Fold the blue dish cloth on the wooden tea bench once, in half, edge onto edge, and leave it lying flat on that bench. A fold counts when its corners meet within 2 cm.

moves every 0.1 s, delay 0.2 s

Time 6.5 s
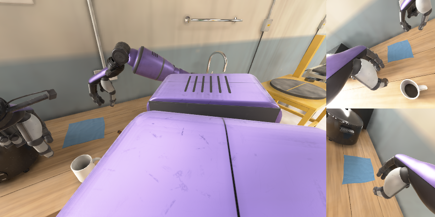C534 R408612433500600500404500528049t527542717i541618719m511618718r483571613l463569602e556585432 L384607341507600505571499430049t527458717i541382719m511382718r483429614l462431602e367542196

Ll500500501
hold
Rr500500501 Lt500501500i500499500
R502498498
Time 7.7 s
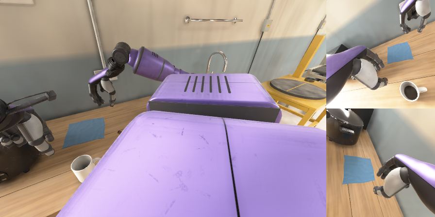C534 R409612432500600500404500528052t526543718i541621720m511621719r483570615l463568604e556585432 L384606341507599508571501430052t526457717i541379720m511379719r483430615l463432604e367541195

R500500498500502499500
R500500498499503499500e497461509
R501500498499504500500e498463507
R500500498500506500500e497463507
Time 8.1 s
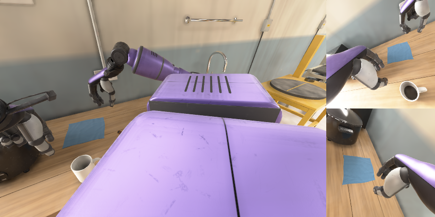C534 R408612432501600500405501530052t526543718i541621720m511621719r483570615l463568604e556583432 L384606341507599508571501430052t526457717i541379720m511379719r483430615l463432604e367541195

R499499497500506500500e496456508
R499501496499506500500
R499501497500507500500
R499502497500508500500
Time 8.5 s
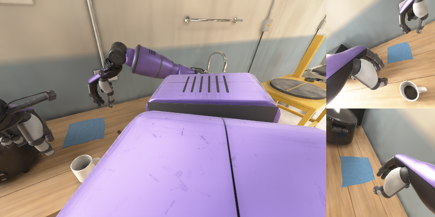C534 R408613432502600499408502539052t526543718i541621720m511621719r483570615l463568604e556576434 L384606341507599508571501430052t526457717i541379720m511379719r483430615l463432604e367540195

R498502496500509500500
R498503496500509500500
R498503497500509501500
R498504496500509501500e486437502
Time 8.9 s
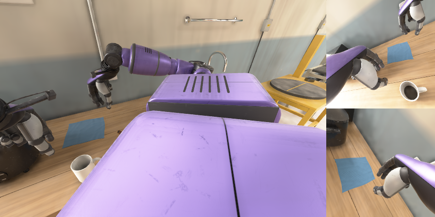C534 R406614431503600498415504552052t526543718i541621720m511621719r483570615l463568604e555566435 L384606341507599508571501430052t526457717i541379720m511379719r483430615l463432604e367540195

R498505495500509501500e484439501
R496506493500508502500e481439499
R495505495500509502500e479438498
R497506495500509502500e475440496
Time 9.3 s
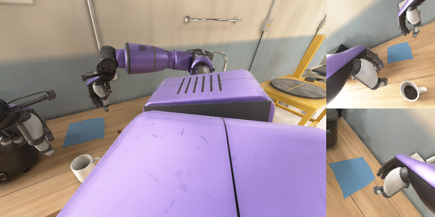C534 R403617429502600497423504564052t526543718i541621720m511621719r483570615l463568604e552550436 L384606341507599508571501430052t526457717i541379720m511379719r483430615l463432604e367541195

R496507493500508503500e472443494
R496507493500508503500e469447493
R497507493500508502500e467453493
R497508493499507502500e466458492
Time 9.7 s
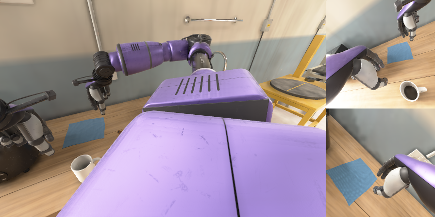C534 R400621426499600497433502574052t527543718i541621720m511621719r483570615l463568604e546532435 L384606341507599508571501430052t526457717i541379720m511379719r483430615l463432604e367540195

R497509493499506503500e466461491
R498508493500506503500e466465491
R499507493500506502500e465469491
R499507493499505502500e466473491
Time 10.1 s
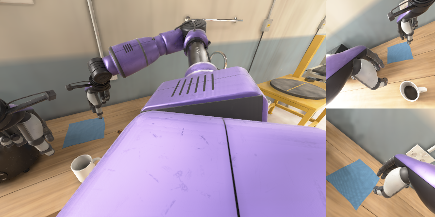C534 R397626423495600496442501581052t527543718i541621720m511621719r483570615l463568604e538518432 L384606341507599508571501430052t526457717i541379720m511379719r483430615l463432604e367541195

R499507494499504501500e466475491
R500506495500504501500e468479492
R501505495500503502500e470483492 L502499499
R500504496500502502500e473486493
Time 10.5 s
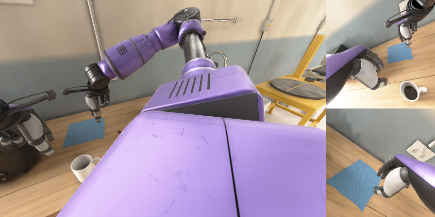C534 R395629420493600496449500586052t527543718i541621720m511621719r483570615l463568604e530508429 L384606341507599508571501430052t526457717i541379720m511379719r483430615l463432604e367540195

R501503497499502501500e473488493
R501502497499502500500e476490495
Re478493496
R502499500
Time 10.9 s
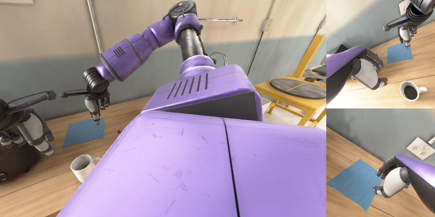C534 R395632418491599496452499588052t527543718i541621720m511621719r483570615l463568604e525503427 L384606341507599508571501430052t526457717i541379720m511379719r483430615l463432604e367540195

R502499500
hold
hold
hold
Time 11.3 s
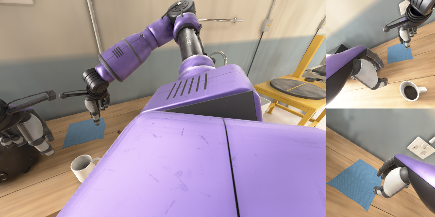C534 R394632418491599495453500588052t527543718i541621720m511621719r483570615l463568604e524502426 L384606341507599508571501430052t526457717i541379720m511379719r483430615l463432604e367540195

hold
hold
R502498501
R502498502
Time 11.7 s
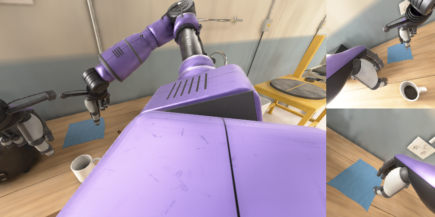C534 R394632418491599495453500588052t527543718i541621720m511621719r483570615l463568604e524502426 L384606341507599508571501430052t526457717i541379720m511379719r483430615l463432604e367540195

hold
hold
R505505499
R507512498
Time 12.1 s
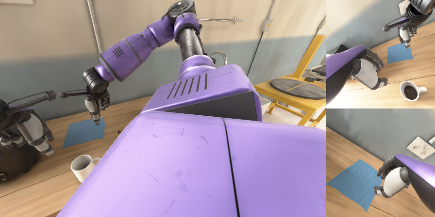C534 R394632418491599495452500588052t527543718i541621720m511621719r483570615l463568604e524502426 L384606341507599508571501430052t526457717i541379720m511379719r483430615l463432604e367540195

R508518499501500501500
R507521499
R506519499
R504513500
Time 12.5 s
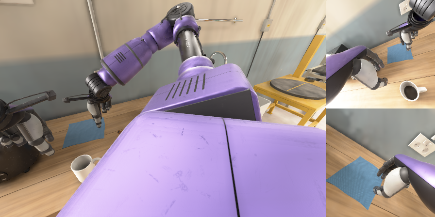C534 R396638417491599496452499588052t527543718i541621720m511621719r483570615l463568604e523504427 L384606341507599508571501430052t526457717i541379720m511379719r483430615l463432604e367540195

R503505500
hold
hold
hold
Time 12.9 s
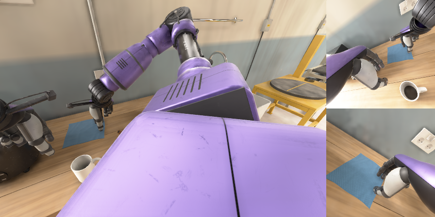C534 R397644417490599496452499588052t527543718i541621720m511621719r483570615l463568604e522508429 L384606341507599508571501430052t526457717i541379720m511379719r483430615l463432604e367540194

hold
R501501501500499500500
R501502501
hold
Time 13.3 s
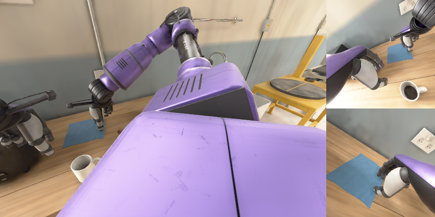C534 R397644417490599496452499588052t527543718i541621720m511621719r483570615l463568604e522508429 L384606341507599508571501430052t526457717i541379720m511379719r483430615l463432604e367540195

R501499500500500500500
hold
R502499500
R502500501
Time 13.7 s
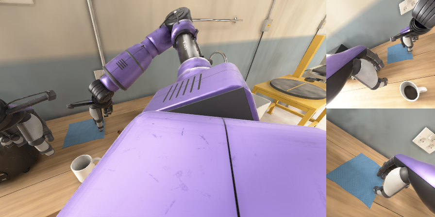C534 R397645417491599496451499587052t527543718i541621720m511621719r483570615l463568604e522509429 L384606341507599508571501430052t526457717i541379720m511379719r483430615l463432604e367541195

R502501501
hold
Rm501500501
hold
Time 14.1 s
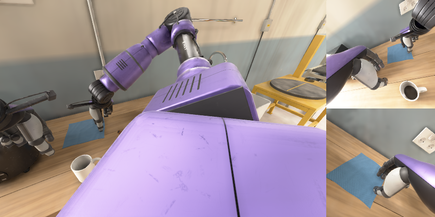C534 R397645417491599496451499587052t527543718i541621720m511621719r483570615l463568604e521509429 L384606341507599508571501430052t526457717i541379720m511379719r483430615l463432604e367541195

hold
R503501499499499500500
R505501498499497500500
R508501497500495500500m500501501
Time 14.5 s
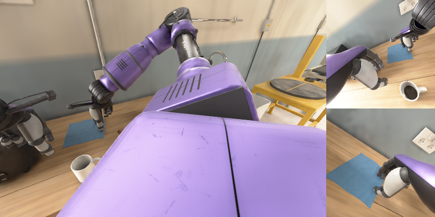C534 R397645417491599496451499587052t527543718i541621720m511620719r483570615l463568604e521509429 L384606341507599508571501430052t526457717i541379720m511379719r483430615l463432604e367541195

R512501496500493500500
R514502495499491500500
R514502496499491500500
R514502496499492499500m499500500
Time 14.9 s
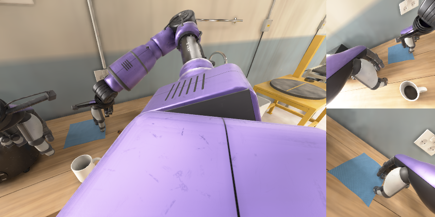C534 R400645416491599496443498582052t527543718i541621720m512621720r483570615l463568604e527511430 L384606341507599508571501430052t526457717i541379720m511379719r483430615l463432604e367541195

R514502495499492499500t499500500
R515502495499491499500
R516502496499491499500t499499500
R515502497499492499500
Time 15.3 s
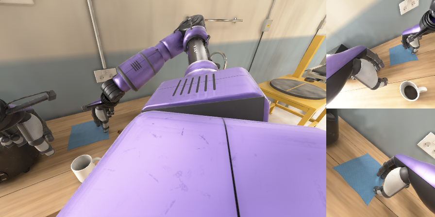C534 R404645413491599494432498573052t527544718i541621720m511622719r483570615l463568604e538515431 L384606341507599508571501430052t526457717i541379720m511379719r483430615l463432604e367540195

R515502496499492499500
R514502496500492499500m500499500
R513502496500493498500t499498500
R511502497500494498500
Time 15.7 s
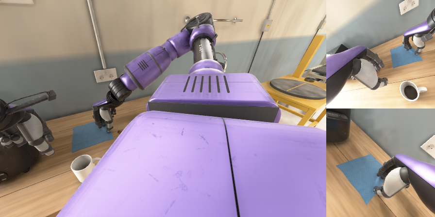C534 R409645411491599493422498563052t526544718i541621720m511622719r483570615l463568604e546513430 L384606341507599508571501430052t526457717i541379720m511379719r483430615l463432604e367540195

R509502497499496499500
R508501498499498499500
Rm501500500
hold
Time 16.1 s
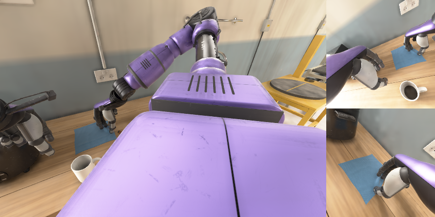C534 R412645410493599492417499556052t526543717i541621720m511621719r483570615l463568604e549508427 L384606341507599508571501430052t526457717i541379720m511379719r483430615l463432604e367540195

hold
Rm500500501
Rt500499500 L502499505e501500502
L502499514500502501500e506490509
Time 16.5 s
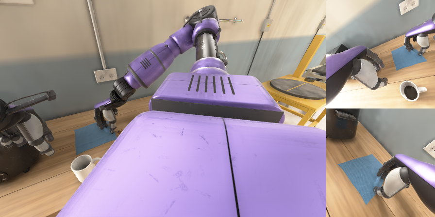C534 R412645410493599492417499556052t526542717i541621720m512621719r483570615l463568604e549507427 L384606341507599508571501430052t526457717i541379720m511379719r483430615l463432604e367541195

L501500526501503501500e510492518
Rt500501501 L501502537502504501500e512505525
Rt500501500m500501501 L500506542502506501500e514515530
L498509544503506502500e514520528
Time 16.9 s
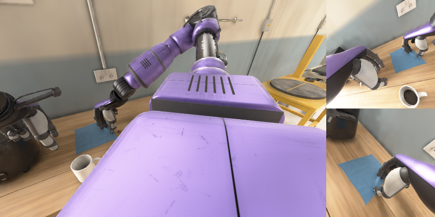C534 R412645410493599492417499556053t526542717i541621720m511621719r483570615l463568604e548507427 L384607350507600507568501427052t526457717i541379720m511379719r483430615l463432604e370535199

Rt501501500 L497515542505506502500e512524524
Rm499501501 L495519539507506503500
L494523536507506503500
L494528534507507503500
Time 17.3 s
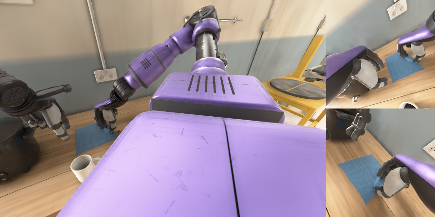C534 R412645410493599492417499556052t526543718i541621720m511620719r483570615l463568604e549507427 L383613369508600506559500420052t526457717i541379720m511379719r483430615l463432604e378540214

R503502500 L493531531508508504500e507543512
L494534526508509504500
Rm500502501 L496536520507507503500
Rm500502500 L496534513506503502500
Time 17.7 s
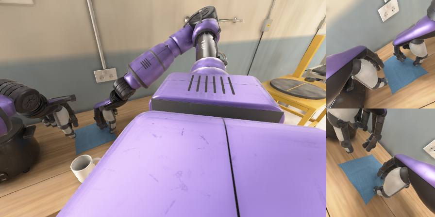C534 R412645410493599492417499556051t526543718i541621720m511620719r483570615l463568604e549508427 L380625383507599508547504412052t526457717i541379720m511379719r483430615l463432604e384552224

Rt500499499 L499529507505501502500
L499523502
Rm500502501 L501515500
hold
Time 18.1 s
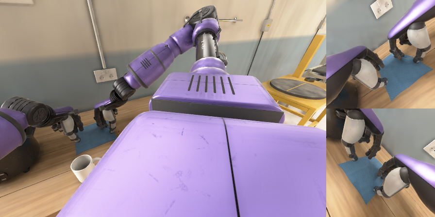C534 R412645410493599492417499556052t526543717i541621720m511621719r483570615l463568604e549507427 L378640389506599511541508409052t526457717i541379720m511379719r483430615l463432604e388564227

Rm501502501
hold
hold
Ri500498500
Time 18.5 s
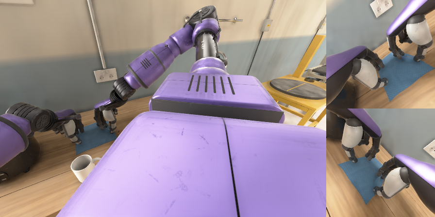C534 R412645410493599492417499556053t526542717i541621720m511621719r483570615l463568604e549507427 L378642389505599513541510410052t526457717i541379720m511379719r483430615l463432604e387567226

Rt500503500i500496499m500499500r500500498l500501498
Rt500505500i500495499m499498500r500500495l501501495 L502499499
Rr500500495
Rr500500495l501501496
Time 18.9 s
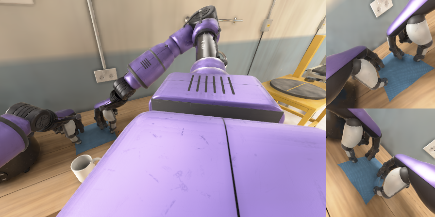C534 R412645410493599492417499556050t527544717i541618719m511621719r483570614l463568603e549507427 L378642389505599513541510410052t526457717i541379720m511379719r483430615l463432604e387567226

Rm500498500r500501495l501501496
Rt500499500l500501496
Rt500498500r499502498l500501498 L502500499
Rr499501501l500500501 L501503498501500500500
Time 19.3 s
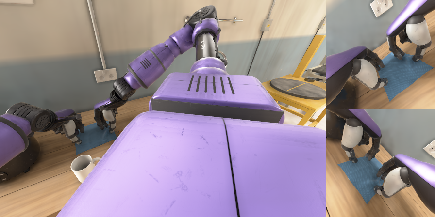C534 R412645410493599492417499556044t527547717i541616719m511619718r483571607l463570597e549507427 L378642389505599513541510410052t526457717i541379720m511379719r483430615l463432604e387567226

Rm500500501r499500503l500499503 L500506498
Rr500500504l501499504 L500505499
Rm500501501r500500503l501499503 L501502500
Rr500500503l501499502 L502502500
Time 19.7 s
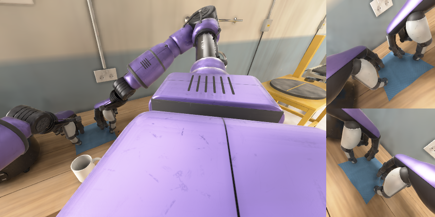C534 R412645410493599492417499556045t526545717i541616719m511618718r482571609l462570598e549507427 L378644389505599514542511410052t527457717i541379720m511379719r483430615l463432604e386568225

Rl501499502 L502502499
Rt500499501 L502502497500499500500
Rr500500501 L503502495500497500500t500500501
Rl500500501 L505502492500495500500
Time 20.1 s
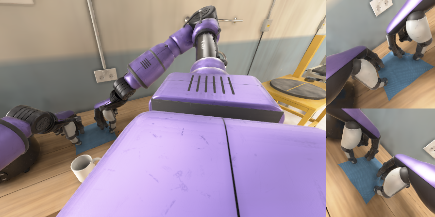C534 R412645410493599492417499556046t526545717i541616719m511618719r483571612l463568601e549508427 L378644389505599514542510410051t526456717i541379720m511379719r483430615l463432604e387568226

Rr500500501 L507502489500493500500t500503501
Rm500500501 L507503487498491500500t500505501
L508504486497490499500t499506501
L509505486496491498500
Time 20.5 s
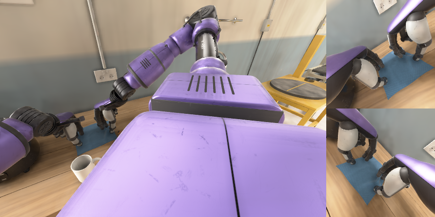C534 R412645410494599492417499556046t526545718i541616719m511618719r483571613l462568602e548507427 L379644386505599515550510414048t527453717i541379720m511379719r483430615l463432604e384568223

L509505486495492498500t499507501
L508505489495493498500t499508501
L507505492495494498500
L505504494496496499500t499508501
